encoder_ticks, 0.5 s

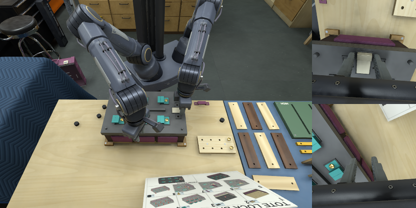R joints 59 24 50 89 -40 74 -31, 433 -432 202, 0 0 -100, 49 -87 0, 30. L joints -52 60 -6 70 -8 66 107, 409 -186 147, -1 0 -100, 81 -59 -1, 40. Torso joints 530. Base. Camera 692 -527 770, -49 33 -81, 57 82 -1
2723,2323,2617,3055,1594,2895,1694,30,1455,2729,1981,2845,1952,2801,3266,40,530,0,0,2048

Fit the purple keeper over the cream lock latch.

2723,2323,2617,3055,1594,2895,1694,30,1467,2672,1999,2865,1933,2838,3173,64,530,0,0,2048
